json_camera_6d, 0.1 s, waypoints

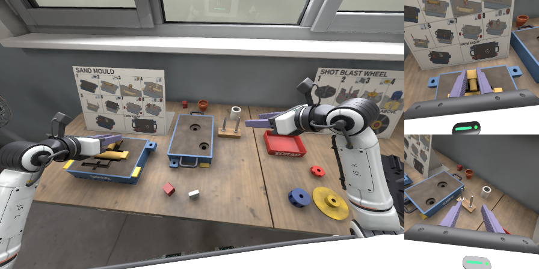R 202 -54 510, -37 -7 92, 87 -37 33, 60. L -362 12 552, 9 -14 99, 99 9 -7, 29. Base. Head -6 48. Camera 513, 0 -66 -75
{"right": {"position": [0.202, -0.054, 0.510], "rotation": [-0.314, -0.928, -0.200, 0.872, -0.365, 0.325], "gripper": 0.060}, "left": {"position": [-0.362, 0.012, 0.552], "rotation": [0.074, -0.987, -0.145, 0.994, 0.086, -0.074], "gripper": 0.029}, "base": [0.000, 0.000, 0.000], "head": [-0.104, 0.846]}

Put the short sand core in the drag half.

{"right": {"position": [0.202, -0.054, 0.510], "rotation": [-0.311, -0.929, -0.200, 0.874, -0.362, 0.323], "gripper": 0.060}, "left": {"position": [-0.361, 0.017, 0.557], "rotation": [0.074, -0.987, -0.145, 0.994, 0.086, -0.074], "gripper": 0.023}, "base": [0.000, 0.000, 0.000], "head": [-0.104, 0.846]}
